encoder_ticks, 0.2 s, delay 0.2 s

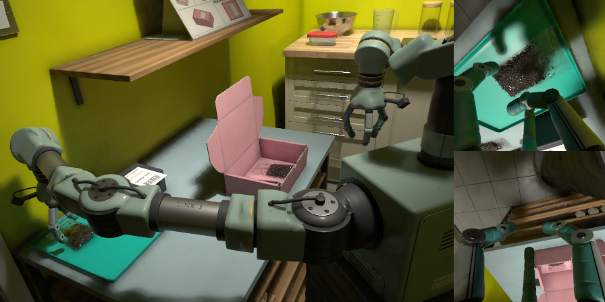R joints 104 35 -73 119 -117 133 129, 384 -139 943, 0 1 -100, 1 100 1, 47, tips 0 -32 146, 27 16 146, -27 16 146. L joints 97 66 -82 41 -136 123 -30, 472 666 848, 8 -7 -99, 80 60 2, 62, tips 0 -24 111, 51 -29 147, -31 -17 146. Torso joints 185. Base. Camera -357 476 1413, 85 -24 -48, -32 -94 -8
3233,2451,1215,3397,721,3564,3518,47,0,-32,146,27,16,146,-27,16,146,3149,2798,1117,2520,500,3445,1707,62,0,-24,111,51,-29,147,-31,-17,146,185,0,0,2048

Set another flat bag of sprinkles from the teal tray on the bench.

3233,2451,1215,3397,721,3564,3518,47,0,-32,146,27,16,146,-28,16,146,3149,2798,1117,2519,500,3446,1707,67,0,-23,108,59,-34,148,-30,-17,146,185,0,0,2048
